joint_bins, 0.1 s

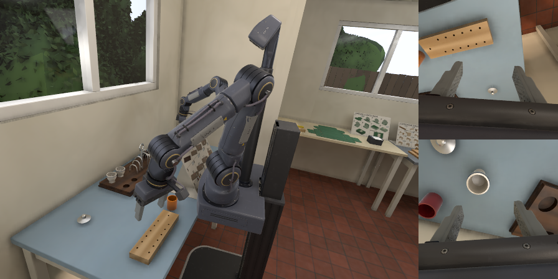R joints 34 35 -1 75 -11 54 -50, 491 -509 167, 13 5 -99, -33 95 0, 72. L joints 36 -12 -17 119 -1 53 -81, 239 439 265, 23 -11 -97, 43 90 0, 71. Torso joints 596. Base. Camera -5 917 721, 17 -91 -37, -97 -23 11

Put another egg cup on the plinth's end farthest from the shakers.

130 135 127 124 129 124 128 167 128 128 128 128 128 128 128 165 128 128 128 128
